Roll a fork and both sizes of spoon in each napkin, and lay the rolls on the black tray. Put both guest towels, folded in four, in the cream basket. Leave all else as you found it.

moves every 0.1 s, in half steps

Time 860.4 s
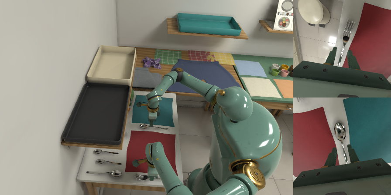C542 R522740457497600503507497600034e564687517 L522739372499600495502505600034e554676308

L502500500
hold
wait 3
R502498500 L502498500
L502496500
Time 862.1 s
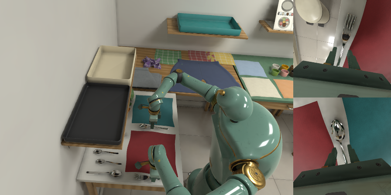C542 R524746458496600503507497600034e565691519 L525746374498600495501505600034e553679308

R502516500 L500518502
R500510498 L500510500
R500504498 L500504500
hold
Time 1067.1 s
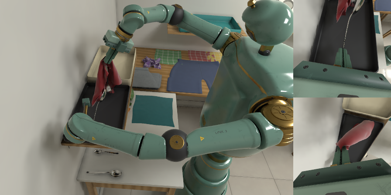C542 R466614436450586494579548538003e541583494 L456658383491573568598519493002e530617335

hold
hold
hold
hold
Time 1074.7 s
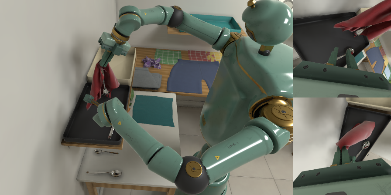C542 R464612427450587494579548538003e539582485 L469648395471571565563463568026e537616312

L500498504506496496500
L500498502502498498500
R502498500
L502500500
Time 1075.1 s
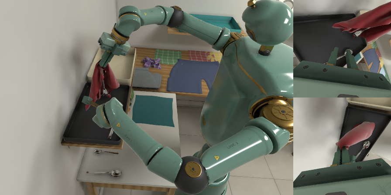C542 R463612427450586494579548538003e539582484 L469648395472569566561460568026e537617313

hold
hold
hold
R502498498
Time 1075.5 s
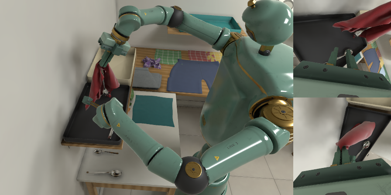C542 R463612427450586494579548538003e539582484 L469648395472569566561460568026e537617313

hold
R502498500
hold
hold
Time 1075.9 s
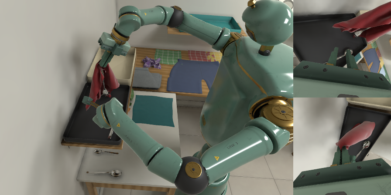C542 R464612427450586494579548538003e539582484 L469648395472569566561460568026e537617312

hold
hold
hold
L500496506500504506496
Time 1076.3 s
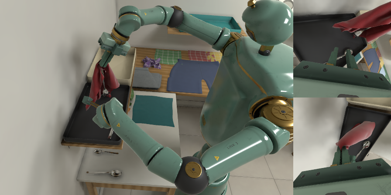C542 R463612427450586494579548538003e539582484 L469648395472569566561460568026e537617312

L501492514501508510500
L499488524501514518500
L498484530501518524500
L498484532501518526500
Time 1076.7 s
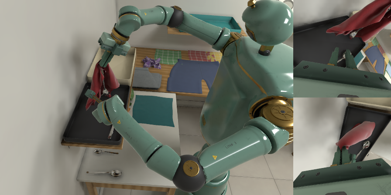C542 R463612427450586494579548538003e539582484 L468646401470565570573469560022e536618315

L498484532501518526500
L498484532501520526500
L498482532501520526500
L498484534501520526500
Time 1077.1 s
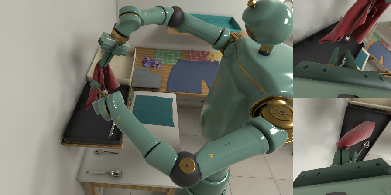C542 R463612427450586494579548538003e539582484 L467643407469558575586484548022e535620318

L498484532504520528500
L500482534504520528500
L500482534501520526500
L500482536501520526500
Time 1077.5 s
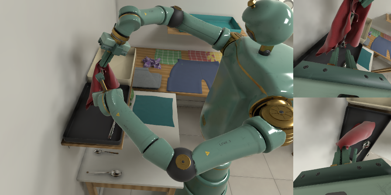C542 R464612427450586494579548538003e539582484 L467640414469552580593499536022e534623323

L500486534501518526500
L499490526501514520500
L501494516501510512500
L500496506502504506500
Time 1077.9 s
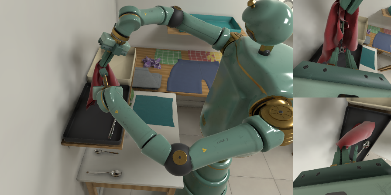C542 R463612427450586494579548538003e539582484 L466638419472547584596513525022e533625328

L502498502
L502498500500500502500e500494496
hold
hold
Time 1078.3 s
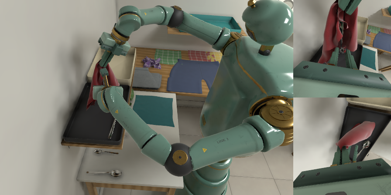C542 R464612427450586494579548538003e539582484 L466638419471546584596514525022e533624328

hold
L500502504500498498500
L499504510502498494500
L495508516502496492500
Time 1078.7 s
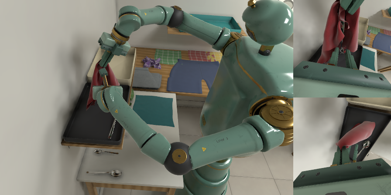C542 R464612427450586494579548538003e539582484 L466639421471546584596511526022e532624329

L493510522501494490500
L491510525503494490500
L493510526503494490500
L493512524503492490500
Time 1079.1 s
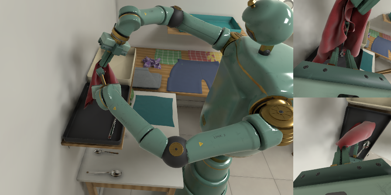C542 R463612427450586494579548538003e539582484 L464641426471547584595503531022e531625334

L493510524503492490500
L493508520502496492500
L495506512502498494500
L498502506
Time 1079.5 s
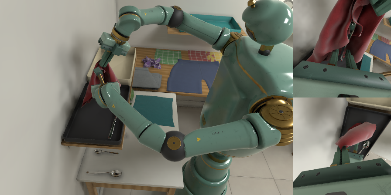C542 R463612427450586494579548538003e539582484 L463643430472547584594497534022e531625339

hold
hold
hold
hold
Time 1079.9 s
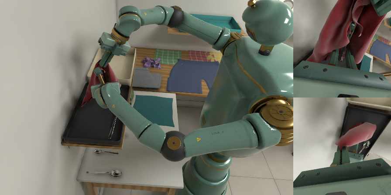C542 R464612427450586494579548538003e539582484 L463643430471547584594497534022e531625340

L500500500500498500496
hold
L502498500500500500496
hold
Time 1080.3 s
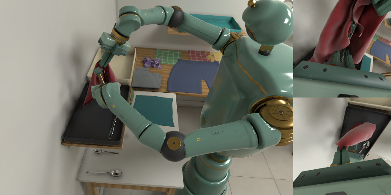C542 R464612427450586494579548538003e539582484 L462643430471547583594497534014e531625339

L502498500500500500496
hold
L502500500500500500497
hold
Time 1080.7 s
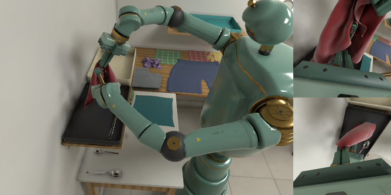C542 R463612427450586494579548538003e539582484 L463643430471547583594497534007e531625339

hold
hold
L500498500500500500497
hold
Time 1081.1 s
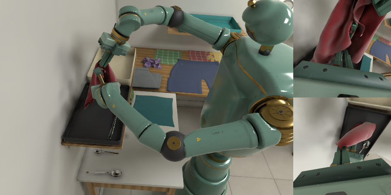C542 R463612427450586494579548538003e539582484 L462643430471547584594497534006e531625339

hold
hold
R502494500 L504500498
R502490500 L504502498
R502486500 L502506496
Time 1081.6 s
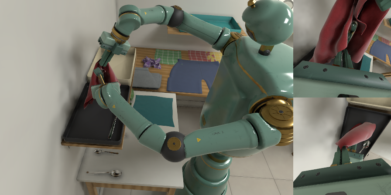C542 R464611427450586494579548538003e539581484 L463643429471547584594497534006e531625339

R502482500 L502510496
R502482500 L500510496
R502482502 L500508494
R502484506 L502506494
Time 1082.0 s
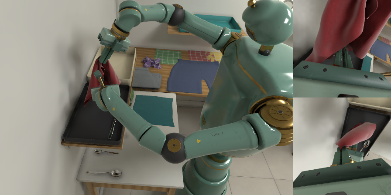C542 R464608427450586494579548538003e539579483 L462646428471547583594497534006e531626339

R500486508 L503504490
R500488508 L503502488
R500488508 L505500486
R500490508 L505498484
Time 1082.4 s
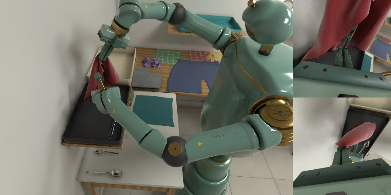C542 R463605429450586494579548538003e540578484 L463646426471547583594497534006e532627336

R500492508 L505498482
R500496508 L509496479
R500498508 L509496477
R500502506 L509496475
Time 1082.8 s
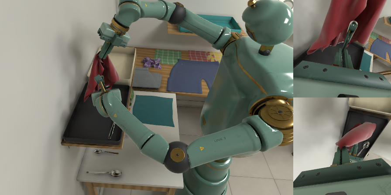C542 R463605431450586494579548538003e540578485 L464646421471547583594497534006e533628332

R500506506 L507496474
R500508508 L505494474
R500506508500500498500 L505494474
R500504506 L505494480
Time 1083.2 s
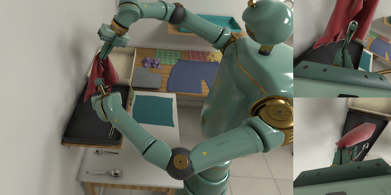C542 R463606432451587494579548538003e540579486 L465645416471547583594497535006e534628327

R502504504 L503494486
L504496494
hold
hold
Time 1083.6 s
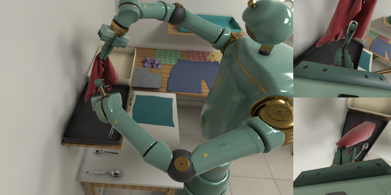C542 R463607433451587494579547538003e540579486 L466644414471547583594497534006e535628325

hold
hold
hold
hold
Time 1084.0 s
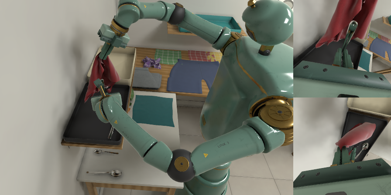C542 R463607433451587494579547538003e540579486 L466644414471547583594497534006e535628325

hold
hold
hold
hold
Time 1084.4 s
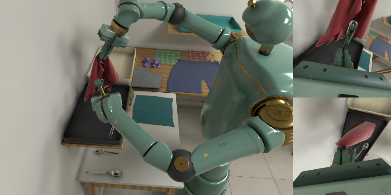C542 R463607433451587494579547538003e540579486 L466644414471547583594497534006e535628325

hold
hold
hold
hold
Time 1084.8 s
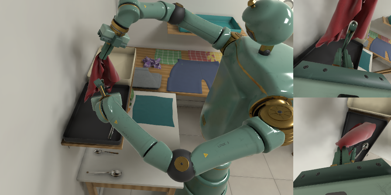C542 R463607433451587494579547538003e540579486 L466644414471547583594497534006e535628325

R500498502 L502498496494504502500e496486498
R500498504 L503496490488506505500
R500500504 L501492482482510507500
R498500506500502502500 L503490476474514509500
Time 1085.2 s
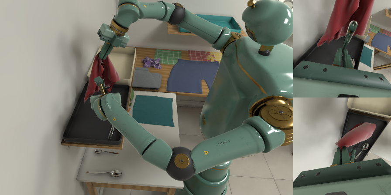C542 R463607433451587494579548538003e540579487 L466644412474554580596504529006e534625325

R498500506 L502488472471516512500
R498500506 L500488472471516512500
R498502506 L501494478470514508500
R498502508 L501500484468510506500
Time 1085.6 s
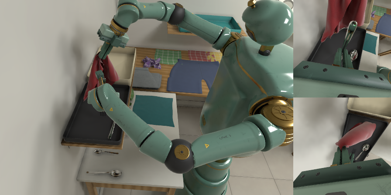C542 R462608434450587495579548537003e540580487 L466642406478569569597515516006e532617326

R498502506 L501508488466506502500
R498502506 L501512490464502500500
R498502504 L501512490464500500500
R498502504 L499512488464500500500
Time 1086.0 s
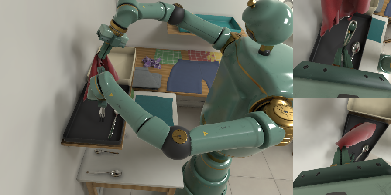C542 R461608436450587495579548537003e540580488 L465644404478584550598519510006e529610332

R500502504 L501510488464502500500
R500502506 L501512488464502500500
R500502506 L501516490464500502500
R500504504 L502522494464500502500
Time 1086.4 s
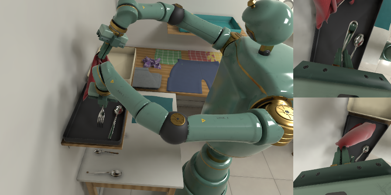C542 R461609437450587495579548537003e540581489 L465647402478594526598521504006e528604341

R500504502 L500526496466500502500
R500502502 L500530496466500502500
R502502504 L500530496466500502500
R502502504 L500528498470500502500
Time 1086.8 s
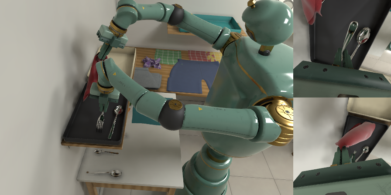C542 R461610437450587495579548538003e540581489 L465654402478597503598522498006e528603352

L502528500480500501500
R500500500 L502528498490500503500
L502526498
L502526500
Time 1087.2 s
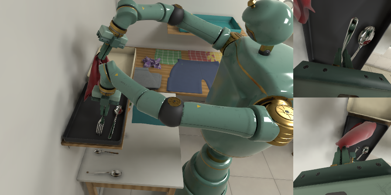C542 R461610438450587495579548537003e540581489 L465659402477597496597523496006e528606357

L502526502e498508504
R502498502 L502526504
R502500502 L502526502
L502524500
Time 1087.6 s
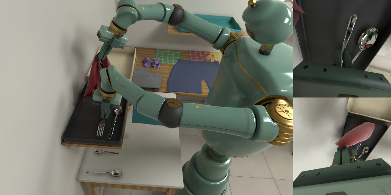C542 R461610438450587495579548537003e540581490 L465665402477597496597523496006e528608358

R500500500 L500518500
L502512500
hold
hold
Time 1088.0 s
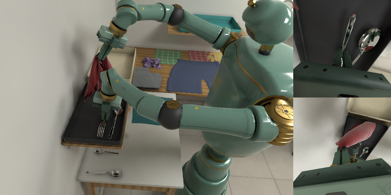C542 R460611438450587495579548537003e540582490 L465667402477597496597523496006e529610358

hold
L500500500500500500514
hold
L502498500
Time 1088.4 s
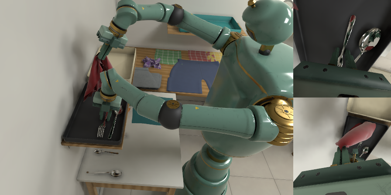C542 R460611438450587495579548537003e540582490 L465668402477597496597523496020e529610358

hold
hold
hold
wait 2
L500496500500500500504
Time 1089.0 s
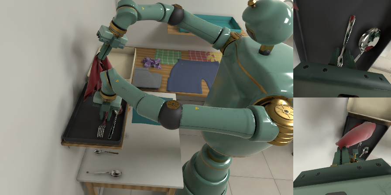C542 R460611438450587495579548537003e540582490 L465667402477597496597523496020e529610358

L502482498504500500500
R502496500 L502466498508498500500
R502494498 L504448498514496501500
R502492496 L506440502520496503500
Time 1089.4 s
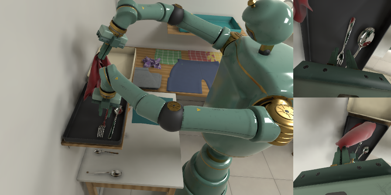C542 R460610438450587495579548537003e540581489 L466659402476597503597524500024e528607353

R502490496 L508450506526494505500
R502490496 L512466507528490506500
R502490494 L515474509531488508500e504496432
R502488494 L515474511533486510500
